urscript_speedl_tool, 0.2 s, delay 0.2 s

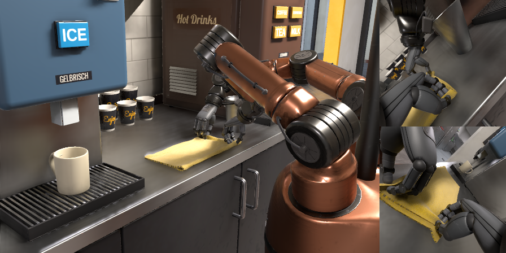R 64 431 1303, -2 100 -2, -64 -3 -77, 3, tips 14 37 100, 17 51 104, 3 54 103, -10 52 102. L 167 430 1244, 8 99 14, 72 4 -69, 5, tips 14 -34 101, 17 -51 103, 4 -54 104, -10 -54 102. Camera 446, 0 29 96, 100 -1 0

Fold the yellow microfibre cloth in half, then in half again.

speedl(in_tool([-0.002, 0.015, 0.006, 0.00, 0.00, 0.00]), a=5) # right
rq_move(255) # right
set_thumb([0.001, 0.007, -0.007]) # right
set_index([-0.002, -0.008, 0.001]) # right
set_middle([0.003, -0.009, 0.001]) # right
set_ring([0.000, -0.009, -0.001]) # right
speedl(in_tool([0.000, -0.012, 0.006, 0.00, 0.00, 0.00]), a=5) # left
rq_move(255) # left
set_thumb([0.000, -0.001, 0.001]) # left
set_index([-0.002, 0.007, -0.003]) # left
set_middle([0.003, 0.013, -0.002]) # left
set_ring([0.000, 0.008, -0.001]) # left
